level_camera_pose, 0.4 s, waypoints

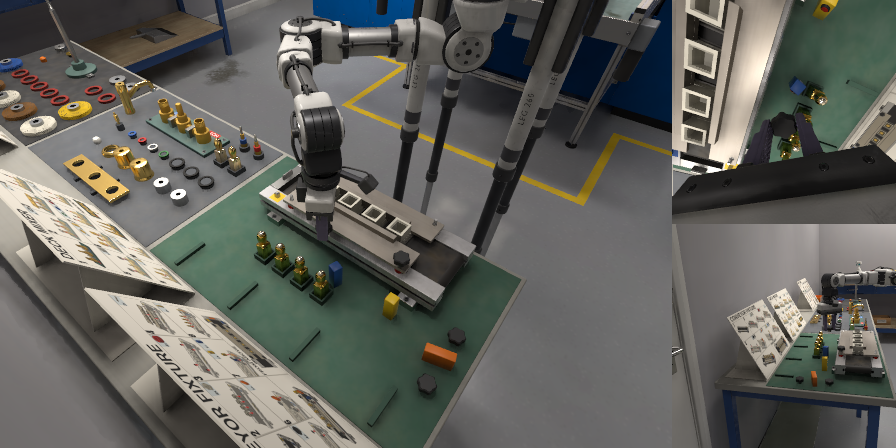R -25 572 531, 0 100 0, -7 0 -100, 33. Base. Camera 715, 0 73 69, 100 0 0
R494643383500600500493500400033 B500500500

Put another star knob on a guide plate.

R485644398500600500537500407026
